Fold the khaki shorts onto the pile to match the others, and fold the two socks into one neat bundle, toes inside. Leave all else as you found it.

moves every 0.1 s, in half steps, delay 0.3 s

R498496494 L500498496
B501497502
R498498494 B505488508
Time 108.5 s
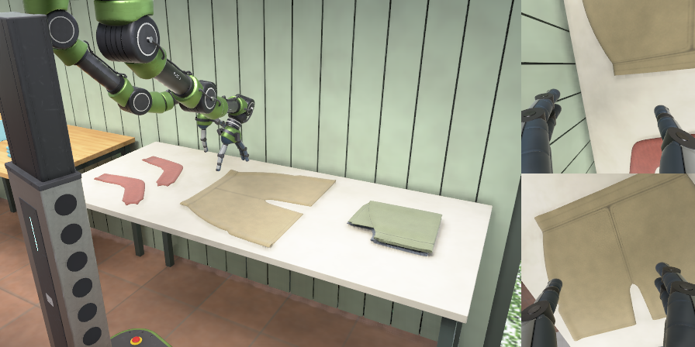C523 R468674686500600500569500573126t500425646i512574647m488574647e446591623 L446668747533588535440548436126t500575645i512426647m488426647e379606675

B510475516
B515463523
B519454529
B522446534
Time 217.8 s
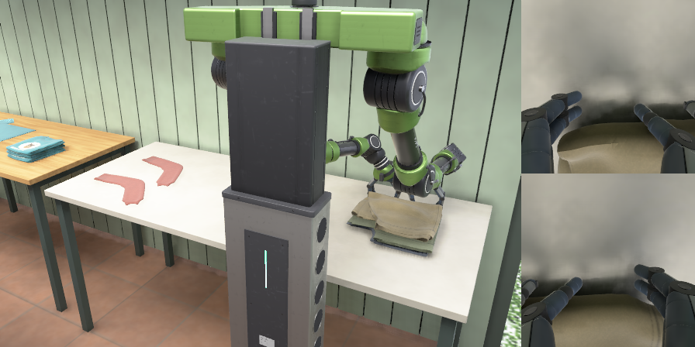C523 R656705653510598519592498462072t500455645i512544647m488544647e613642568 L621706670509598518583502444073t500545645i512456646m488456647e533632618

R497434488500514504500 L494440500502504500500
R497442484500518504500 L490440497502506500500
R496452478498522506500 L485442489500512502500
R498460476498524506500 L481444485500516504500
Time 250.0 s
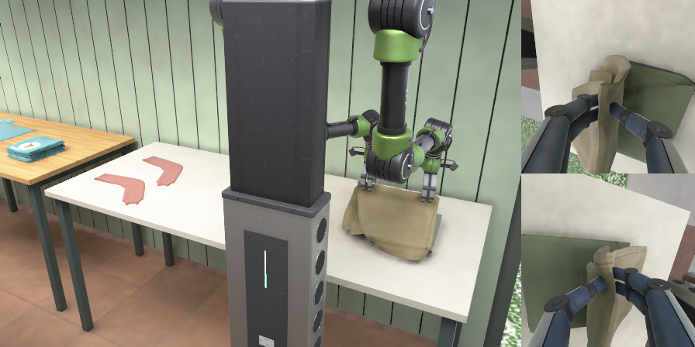C523 R637675600491596473475472407003t500491643i512511645m488512645e583614531 L593675624487596475543528586004t500509642i512487645m488487645e512609591

R498496498e502522502 Le500522500
Re502528502 Le500528500
Re502534502 Le502534500
Re502538504 Le502538502
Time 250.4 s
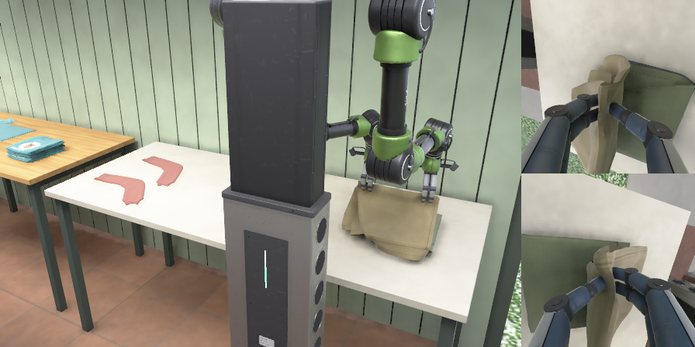C523 R637675600491596473475472407003t500491643i512511645m488512645e583615531 L593675624487596475543528586004t500509642i512487645m488487645e512610591

Re504542506 Le504542502
Re504546506 Le504544502
Re507548508 Le506546502
Re507548508 Le506546504
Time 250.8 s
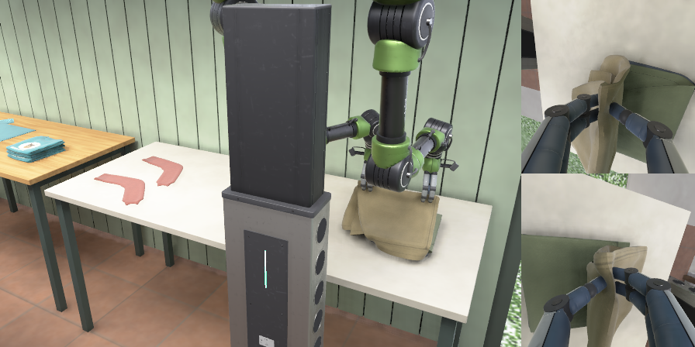C523 R637675600491596474475472407003t500491643i512511645m488512645e583621531 L593674624487596475543528586004t500509642i512487645m488487645e511616591

Re507548510 Le508546503
Re509548511 Le508546503
Re509548511 Le510546503
Re511548513 Le510546505
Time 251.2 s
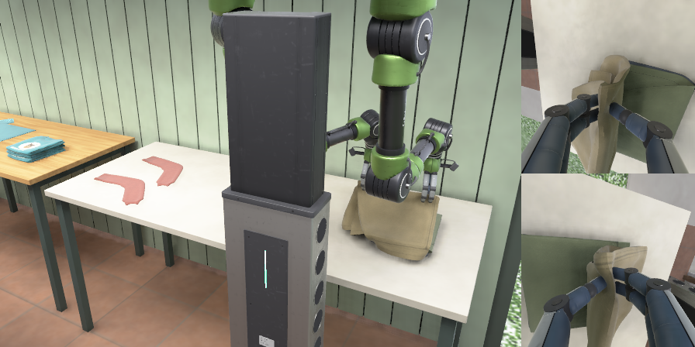C523 R637675600491596474475472407003t500491643i512511645m488512645e583629532 L593674624487596475543528586004t500509642i512487645m488487645e512624591

Re511548513 Le512546505
Re511548515 Le512546505
Re513548515 Le514544505
Re513546515 Le514542505
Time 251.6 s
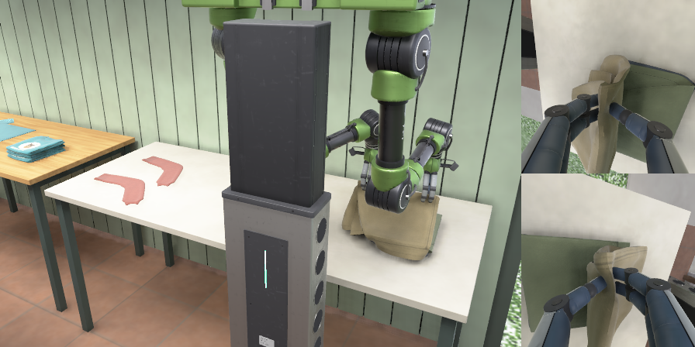C523 R637675600491596474475472407003t500491643i512511645m488512645e584638534 L593674624487596475543528586004t500509642i512487645m488487645e513632592

R498498500e511538513 L498498500e512534505
Re509530511 L498500500e510526505
Le508518503
R498500498
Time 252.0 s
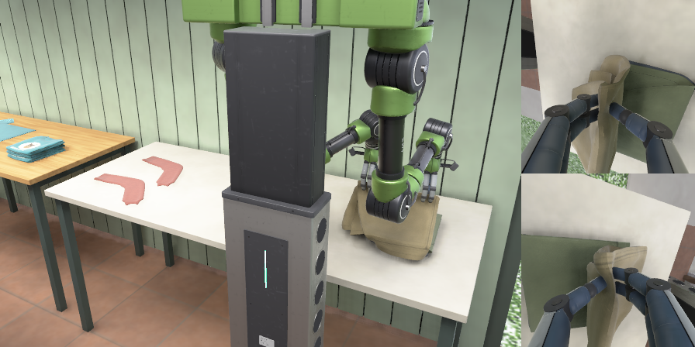C523 R637675600491596474475472407003t500491643i512511645m488512645e586646536 L593674624487596475543528586004t500509642i512487645m488487645e515640592

hold
hold
hold
R500502504 L500504504
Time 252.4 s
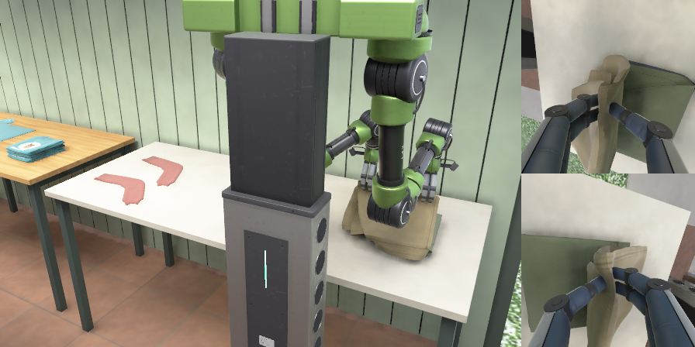C523 R637675600491596474475472407003t500491643i512511645m488512645e587651537 L593674624487596475543528586004t500509642i512487645m488487645e516644593

R505504508 L503508510
R509508517498500500500 L507512518500498502500
R512512523 L510514525498498502500
R516518533498500500500 L514518531
R519522537498500500500 L516524535498500500500
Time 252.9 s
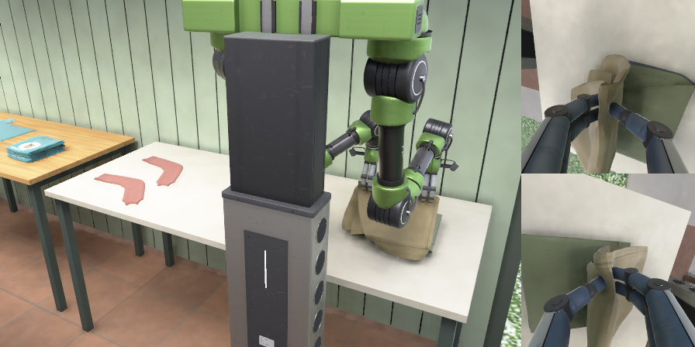C523 R637675601491596473475472407003t500491643i512511645m488512645e588650538 L593675625487596475543528586004t500509642i512487645m488487645e516644593

R521526539496500500500 L517526537498500500500
R519528541 L517528541498500502500
R519530541498500500500 L517530541498498502500
R517530539498500502500 L519530541498500502500
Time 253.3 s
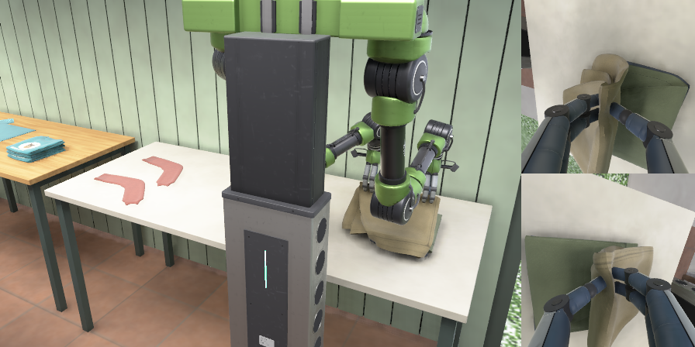C523 R639678605491596472475471408003t500491643i512511645m488512645e591650542 L595678629486596474542529586004t500509642i512487645m488487646e519642596

R519530539496502502500 L519532539496500500500
R521532537 L517532539
R520534535498500500500 L516534535498500500500
R518536533498500500500 L514534535498500502500
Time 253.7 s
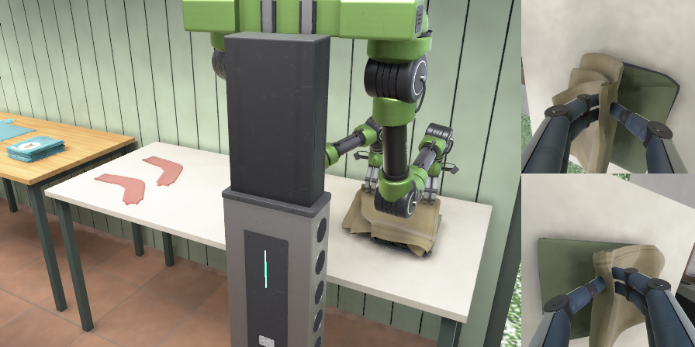C523 R644684614490595470475468409003t500491643i512511645m488512645e595648548 L599684637485595472541532586004t500508642i512487645m488487646e524639600

R516536531496500502500 L514534533496500502500
R516536531 L514536533
R514534527496500500500 L512534529496500500500
R511530521498500500500 L510530525
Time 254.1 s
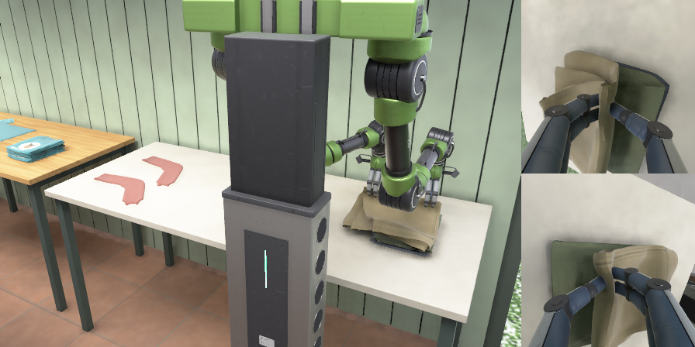C523 R647689619488594468475466409003t500491643i512511645m488512645e599646553 L602689643484594470541534585004t500508642i512487645m488487646e528636604

R507522516498500500500 L507522518498500500500
R505516512 L505516512m500518492
L501508508
hold
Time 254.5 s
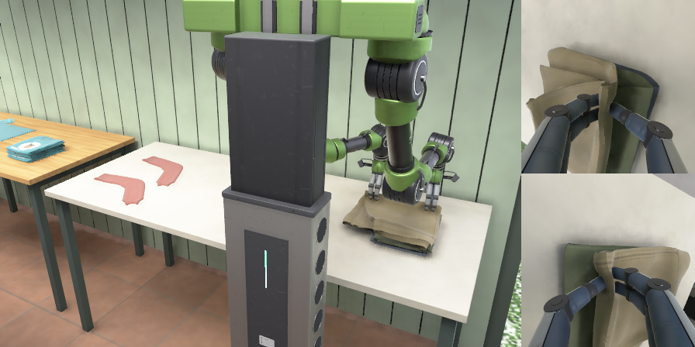C523 R650697625487593465475463411003t500491643i512511645m488512645e602643559 L606696649482593467540537584004t500508642i512487645m488487646e533631609

hold
hold
R500502502500500500500 L500500504500500500500
R503506508 L503504508
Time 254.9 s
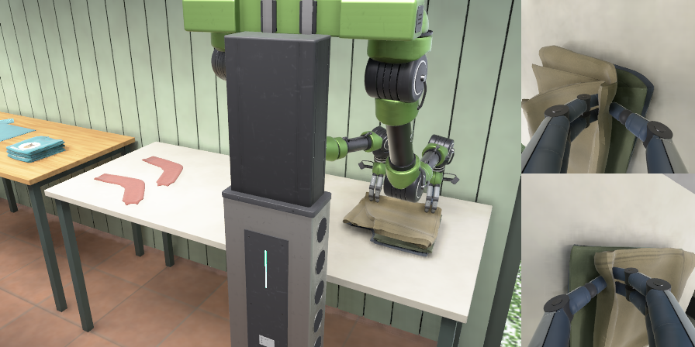C523 R651699627487593465475462411003t500491643i512511645m488512645e603642560 L607699651482593467540537583004t500508642i512487645m488487646e535629611

R505508512498500500500 L507508512498500502500
R507510516 L507510516
R507510516498498500500 L507508516
R507508514 L505506512
R503504508 L500504506
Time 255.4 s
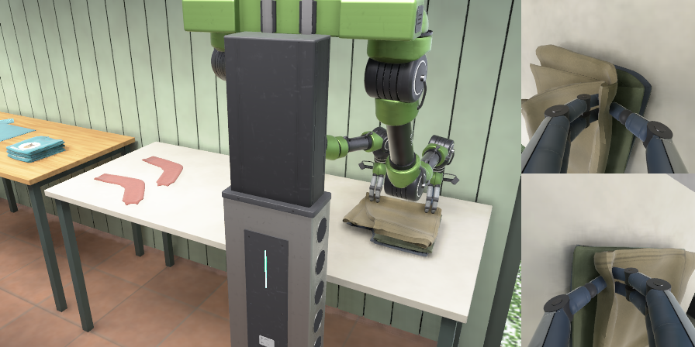C523 R651700628486592464475462411003t500491643i512511645m488512645e604642562 L607700652482593467540538583004t500508642i512487645m488487646e537627612

R500500504500500500500
hold
hold
hold
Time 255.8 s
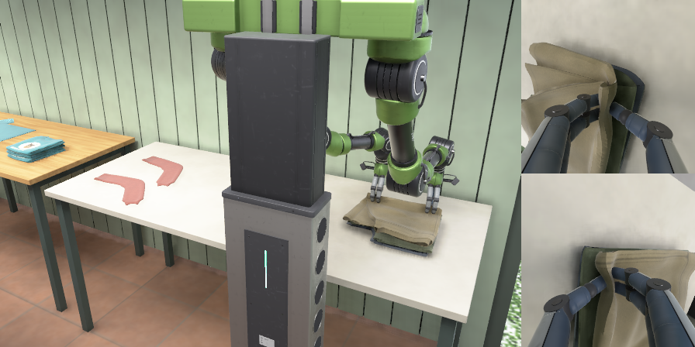C523 R653702630486592463476461411004t500491643i512511645m488512645e606640565 L609701654481592466540539583004t500509642i512487645m488487646e540623614

R500498502502500500500t500518491i500486494m500484493 L498498502t500483491i500516493m500517493
Rt500517492i500487495m500485494 L498498504t500484492m500516493
R502494506504500498500t500510495i500492497m500491496 L501496508502500498500t500490496i500510496m500511496
R505494510506500498500t500499500i500500499m500499499 L503494510504500496500t500502500i500501499m500502499
R505492512508500495500t500483502i500514501m500514501 L503492512506500496500t500518503i500487501m500487501
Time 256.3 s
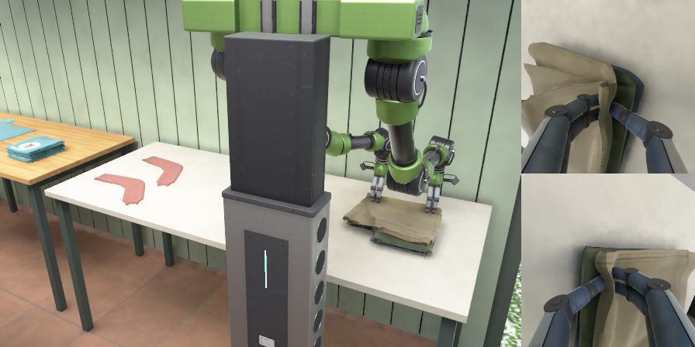C523 R653701631486592463476461411004t500491643i512511645m488512645e606640565 L609701654481592466540539583004t500509642i512487645m488487646e540623615

R505492512508500495500t500490502i500507501m500506501 L503492512508500495500t500510503i500494501m500494501
R505490514508500495500t500483502i500514502m500514501 L505490514508500495500t500517502i500487501m500487501
R505490516508500495500t500494501i500505501m500505501 L505490514508500495500t500505500i500495500m500496500
R505488518508500495500t500489500i500511500m500511500 L507488516508500495500t500511500i500489500m500489500
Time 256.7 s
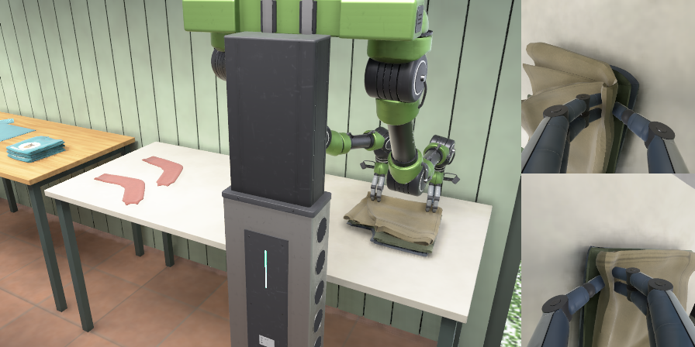C523 R654701632487593466476464410013t500485644i512515645m488516646e606640565 L610701656483593468541537584014t500515644i512484646m488484646e540623615

R505488518508500495500t500497500i500503500m500503500 L507490518508500495500t500502500i500497500m500497500
R505490516508500495500t500490500i500510500m500510500 L507490516508500495500t500509500i500490500m500490500
R505492512t500485500i500516500m500516500 L505492514t500515500i500484500m500484500
R502494506t500486500 L502494506504500498500t500515500
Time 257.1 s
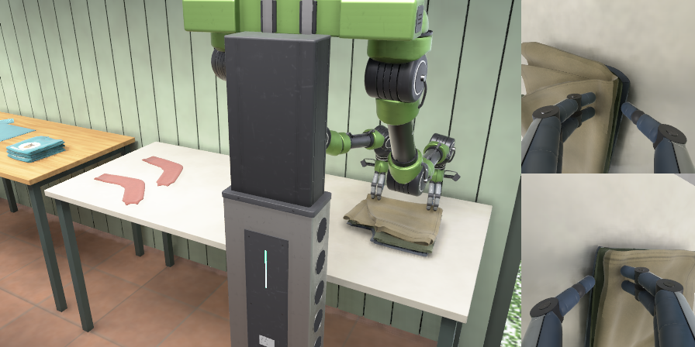C523 R655700635489595469475468409036t500473646i512526647m488526647e606640565 L611700658485595471541532585035t500527646i512475647m488475647e539624615

Li500490500
hold
hold
hold
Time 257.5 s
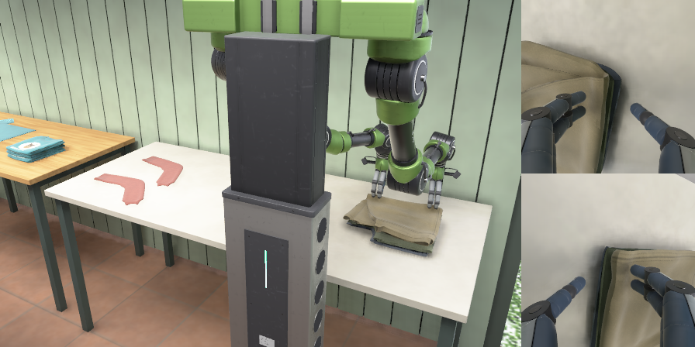C523 R657698638491596473474472408067t500457646i512542647m488542647e607639566 L613698662487596475542528586067t500543646i512459647m488459647e540623615

R498490498502500500500 L496488498
R498482498506500502500 L496476498502500498500
R496468496508498501500 L496456498506500496500
R494456494510498503500 L494440496510498495500
R493442492510498501500 L485424487512496495500
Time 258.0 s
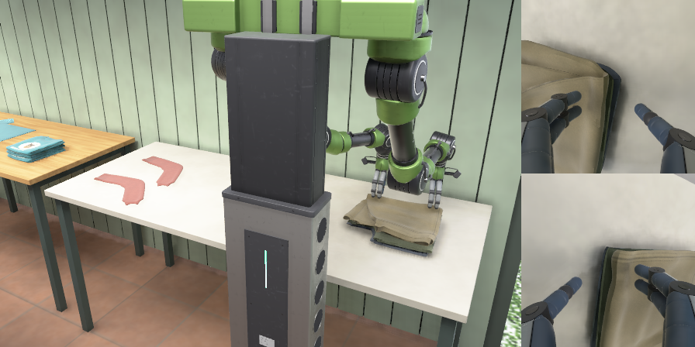C523 R657698638491596473474472407074t500454646i512545647m488545647e607639566 L613698661487596476542528586074t500546646i512455647m488455647e540623615

R491432489510500501500 L474418474514494495500
R484432475508500499500 L455420459514492495500
R477436461508498497500 L438430446514488495500
R469444452 L425448435514484495500
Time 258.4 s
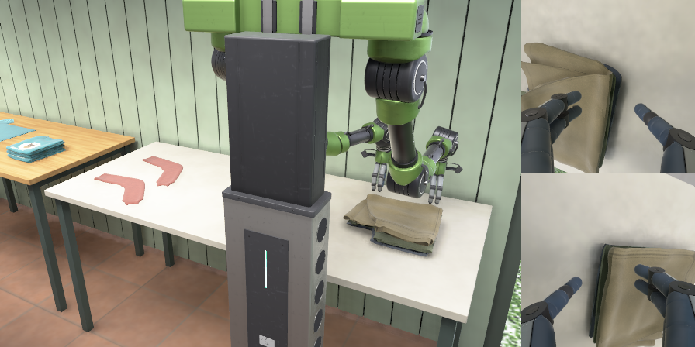C523 R656691637490597479476477406074t500454646i512545647m488545647e606641563 L612689661490598480542522588074t500546646i512455647m488455647e536628612

R464452446504496498500 L419468427514482497500
R462462440502496500500 L416488422512482497500
R460470437502494500500 L416500422512482497500
R458476437500494502500 L416504422512480495500
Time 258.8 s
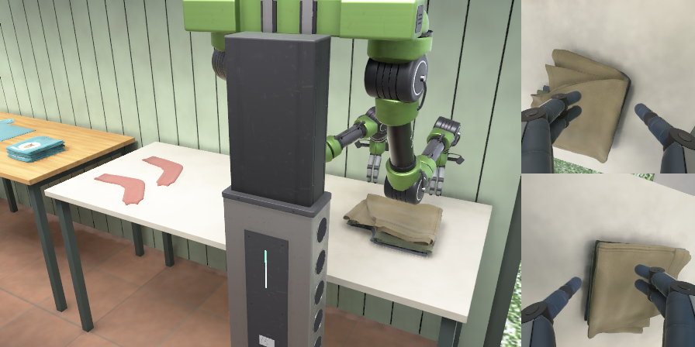C523 R654681633491598484476482405074t500454646i512545647m488545647e603644558 L605677654494599488538514592074t500546646i512455647m488455647e525638603

R456480437500492502500 L417504424512480495500
R457484435500492502500 L416504422510480495500
R457488433500490502500 L418506419508480497500
R455492433500490502500 L420510419508480497500
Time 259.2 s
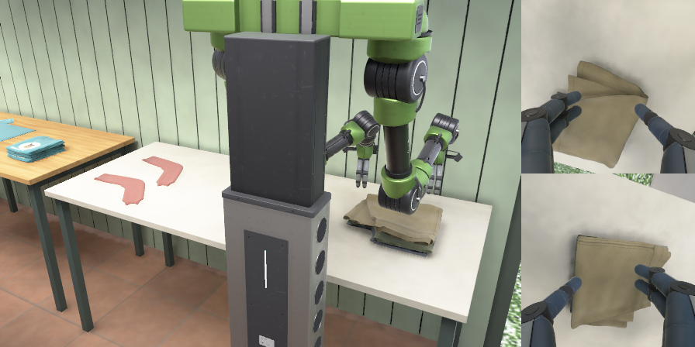C523 R647674621492599486479484403074t500454646i512545647m488545647e597647549 L589675639499600496526504597074t500546646i512455647m488455647e510646592

R455494433500488502500 L424512419506480498500
R455496435500488502500 L425516423506480496500
R458496437500488502500 L427518427504480496500
R460496445500490502500 L433518434504482498500
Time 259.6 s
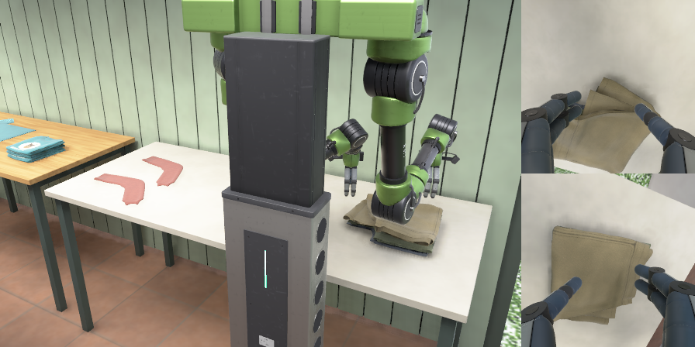C523 R639672610492599486485485402074t500454646i512545647m488545647e590650540 L575676625502600503514497599074t500546646i512455647m488455647e494651583

R465498454498492502500 L444516444502486498500
R474498466498494502500 L459512459502490500500
R482498475500494502500 L472510472500492500500
R491498485 L485506485
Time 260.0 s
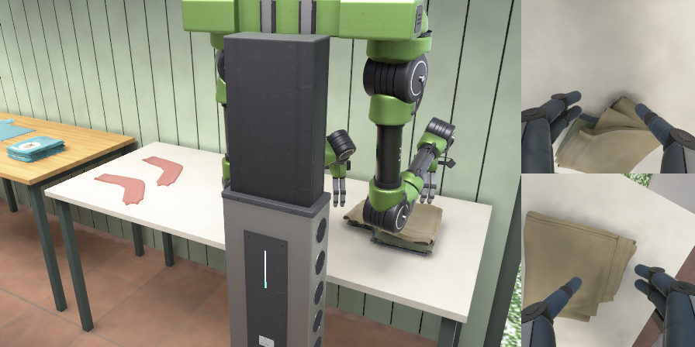C523 R632671599492599486492485401074t500454646i512545647m488545647e583651531 L562679612504600507502493600074t500546646i512455647m488455647e479651579

L493502492
hold
hold
hold
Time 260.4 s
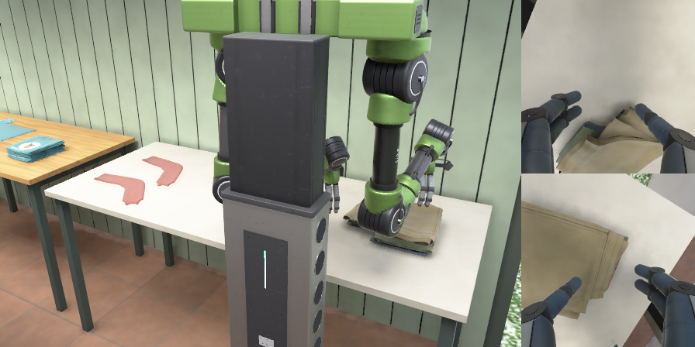C523 R628671594492599486495485401074t500454646i512545647m488545647e579651527 L557681607504600508496493600074t500546646i512455647m488455647e473651579

hold
hold
L500502498
hold
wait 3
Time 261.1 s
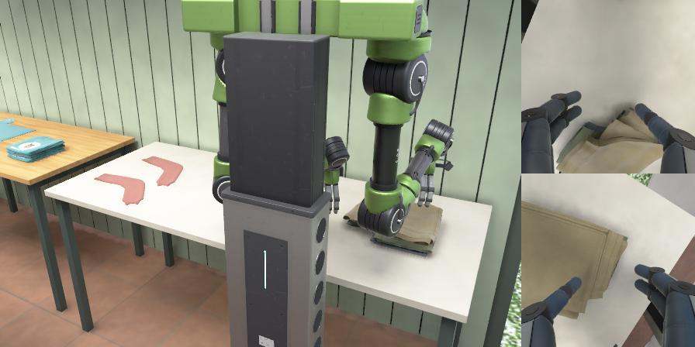C523 R628671594492599486496485401074t500454646i512545647m488545647e579651527 L557681606504600507496493600074t500546646i512455647m488455647e473651579

B500503500
B500508500
R496498498 B499514500
B499519500
B499525500
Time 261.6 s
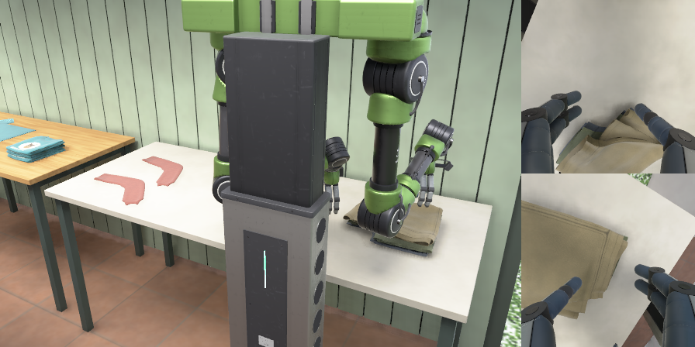C523 R628671594492599486496485401074t500454646i512545647m488545647e579651528 L557681606504600507496493600074t500546646i512455647m488455647e472651579

B499531500
B498536500
B498541500
B498546500
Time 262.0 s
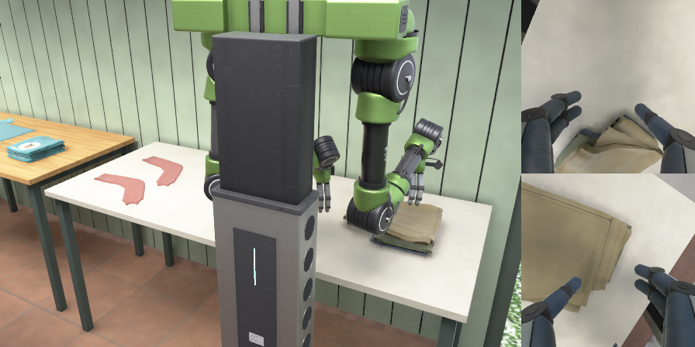C523 R620671597492599486496485401074t500454646i512545647m488545647e572651531 L548681610504600507496493600074t500546646i512455647m488455647e465651583

B498551500
B497555500
B497558500
B497562499
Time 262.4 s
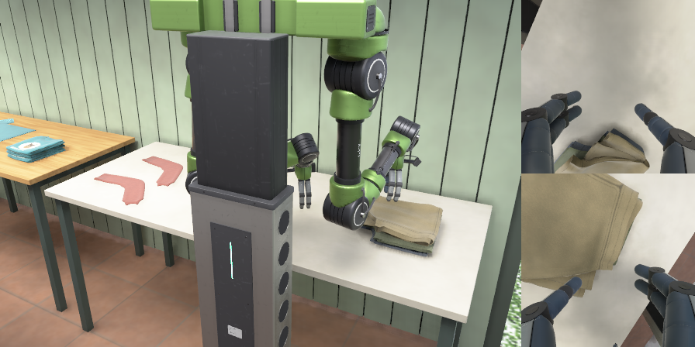C523 R604671605492599486496485401074t500454646i512545647m488545647e557651538 L532681618504600507496493600074t500546646i512455647m488455647e450651590

B497565499
B497568500
B497571500
B497573500
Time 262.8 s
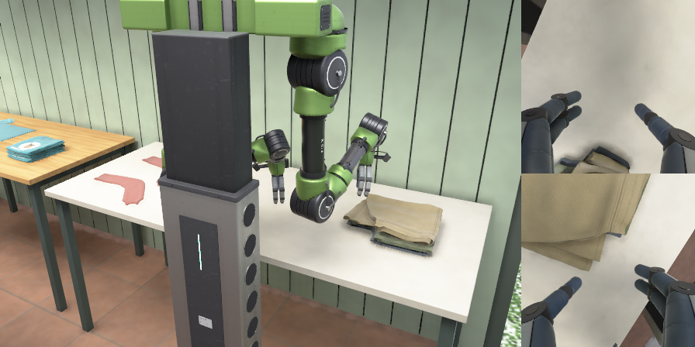C523 R581671616492599486495485401074t500454646i512545647m488545647e535651548 L510681629504600507496493600074t500546646i512455647m488455647e428651600

B497575500
B497576500
B496576500
B496576500
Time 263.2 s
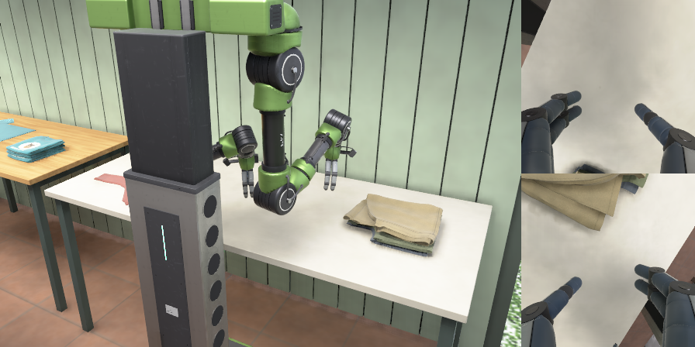C523 R554671629492599486495485401074t500454646i512545647m488545647e508651561 L482681642504600507496493600074t500546646i512455647m488455647e402651613

B497576500
B497576499
B496575500
B496574500
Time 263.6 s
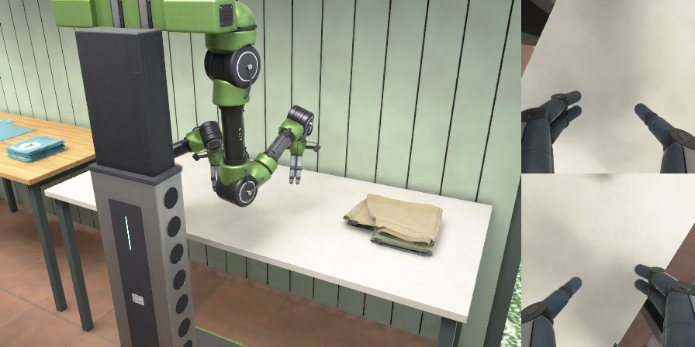C523 R525671643492599486495485401074t500454646i512545647m488545647e479651575 L453681656504600507496493600074t500546646i512455647m488455647e373651627

B497571500
B497569500
B497566500
B497563500
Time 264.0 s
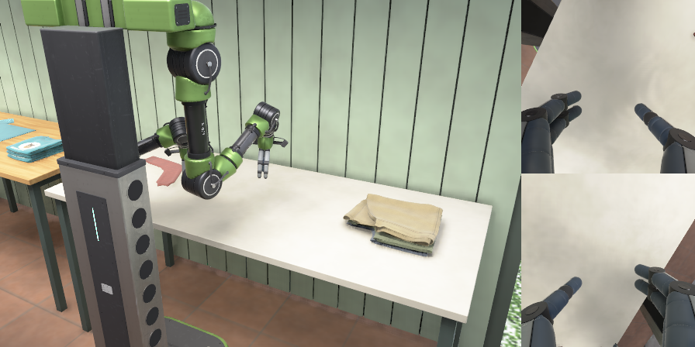C523 R496671656492599486495485401074t500454646i512545647m488545647e450651589 L425681669504600507496493600074t500546646i512455647m488455647e344651641

B498560500
B498556500
B498552499
B497547499
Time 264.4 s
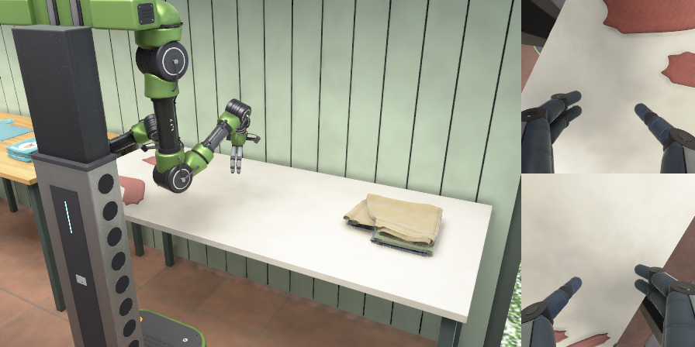C523 R471671668492599485495485401074t500454646i512545647m488545647e425651601 L400681681504600507496493600074t500546646i512455647m488455647e319651653

R502500496500500500500 B498542500
L502498496 B498537500
B499532500
B499527500
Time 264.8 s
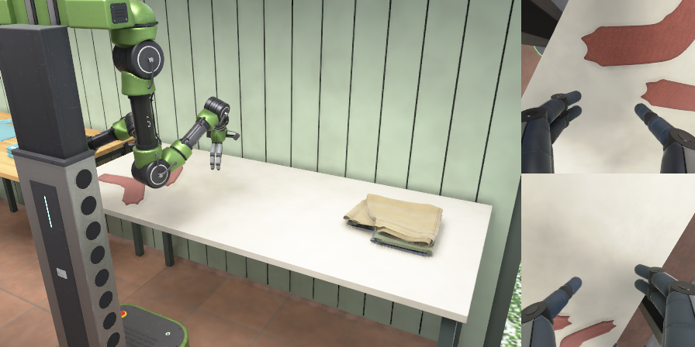C523 R452671678492599485495485401074t500454646i512545647m488545647e405651610 L380681691504600507496493600074t500546646i512455647m488455647e298651663

B499521500
B499515500
B500510500
hold
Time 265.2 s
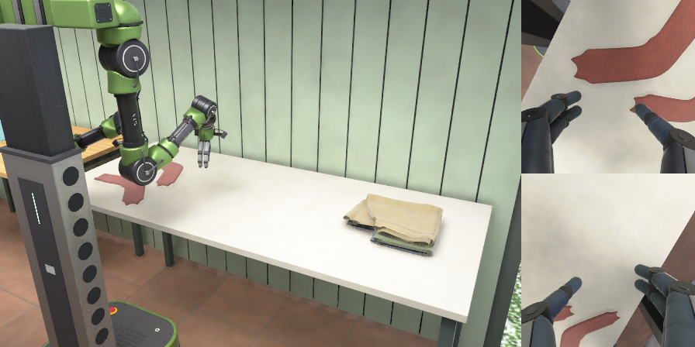C523 R440671683492599485495485401074t500454646i512545647m488545647e392651617 L369681696504600507496493600074t500546646i512455647m488455647e286651669

R502500498
hold
hold
hold
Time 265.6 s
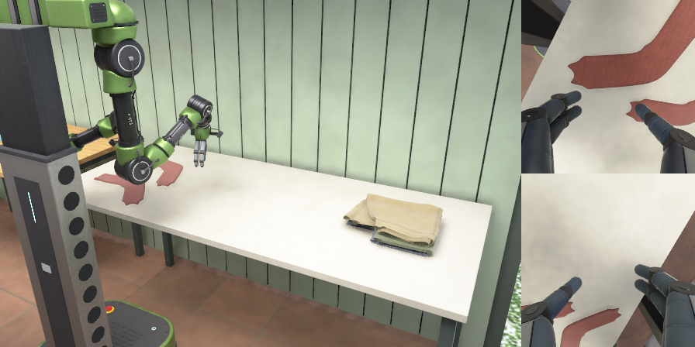C523 R437671685492599485495485401074t500454646i512545647m488545647e388651619 L366681698504600507496493600074t500546646i512455647m488455647e282651671

hold
R494498500 L494500504502496498500
R494500504 L495500510504490496500t500495500i500504500m500504500
R492500507502498500500t500504500i500497500m500497500 L493502519508484493500t500497500i500503500m500503500
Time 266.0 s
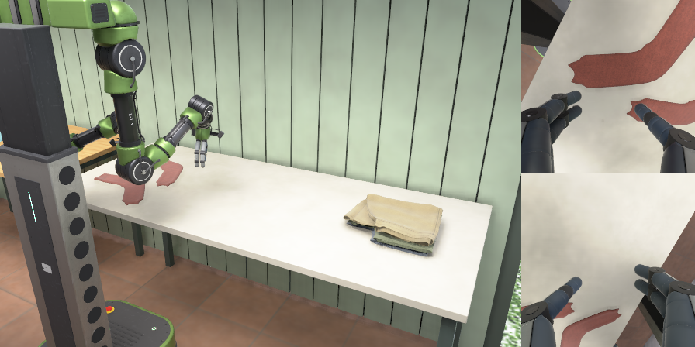C523 R438671684492599485495485401074t500454646i512545647m488545647e388651619 L366681697504600507496493600074t500546646i512455647m488455647e282651671

R491502509t500503500 L492504525509480491500t500493500i500506500m500506500
R487502511502498500500t500507500i500494500m500495500 L488506531513474489500t500497500i500503500m500503500
R483502515502498500500t500502500i500497500m500497500 L487508537513468487500t500495499i500504499m500504499
R481502517502496498500t500506499i500495499m500495499 L485510543515462485500t500486498i500511499m500511499
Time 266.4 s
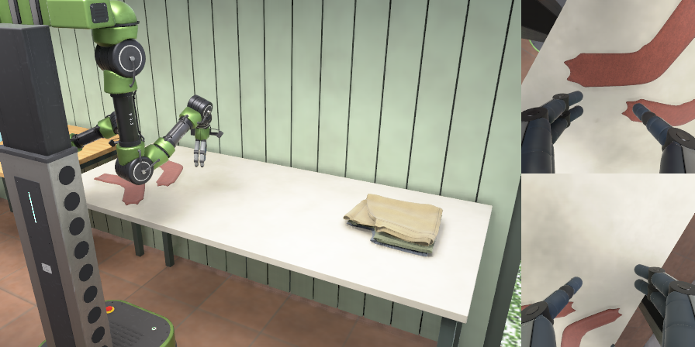C523 R437671686492599486496485401071t500456646i512544647m488544647e388651619 L366681700506599510490490599069t500543646i512457647m488458647e281651671

R479502519502496498500t500502500i500497500m500497500 L483510549515458481500t500495500i500505500m500505500
R477504520502496500500t500505500i500497500m500497500 L482510555516452477500t500497500i500505500m500505500
R474504524504496500500t500502500i500497500m500497500 L482508561516448473500t500495500i500504500m500504500
R474506526504494500500t500506499i500495500m500495500 L481508567516442469500t500485497i500511498m500511498
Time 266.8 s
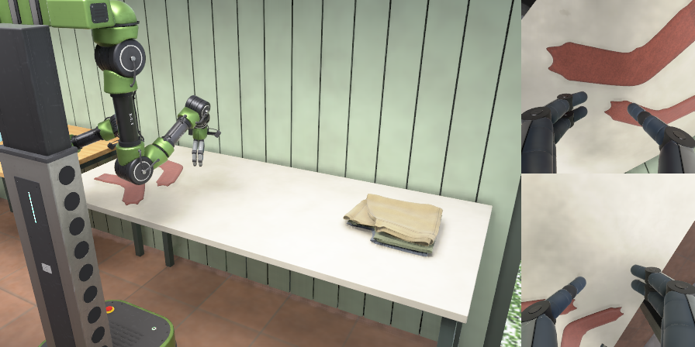C523 R434672688493599486497486401061t500461645i512539646m488539646e388651618 L364683707511597520469484594050t500533645i512465646m488466646e280651670

R472506528504494498500t500502500i500497500m500497500 L481508571514440465500t500499500i500501500m500501500
R472506528504494500500t500505500i500497500m500497500 L483508573512438463500t500504501i500500501m500500501
R470506528504494500500t500510498i500492499m500492499 L485508571509438461500
R470506528504494500500t500502500i500498500m500498500 L487506569507438459500
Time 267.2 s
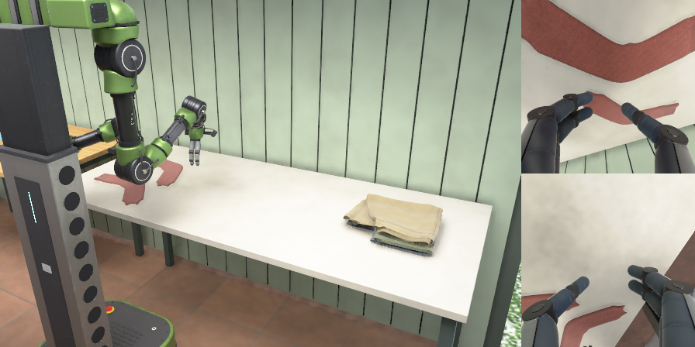C523 R430673693494599488500488401052t500466645i512535646m488535646e388651618 L361684719519592534438484577034t500524644i512473645m488473646e278650669

R470506528504494498500t500507499i500493499m500493499 L486508565505440458500
R470508528504494498500t500497501i500500501m500500501 L488506565503442454500
R470508526504494500500t500498501 L488506565503442452500
R470508526504494500500i500501501m500501501 L488504565499442452500
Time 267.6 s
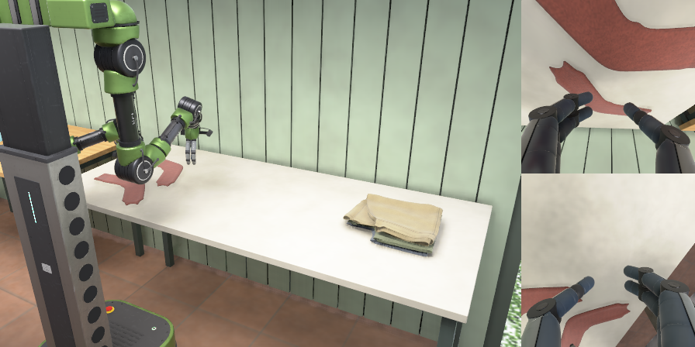C523 R425674698495599489504490401041t500472645i512530646m488530646e388651618 L358686732525585546412500548042t500530645i512471647m488471647e280650667

R470508524504494500500 L490504563495444452500
R470510526504494500500 L492502563491444453500
R470510526504494500500 L492502565485446453500
R470510526504494500500 L492502565481446453500
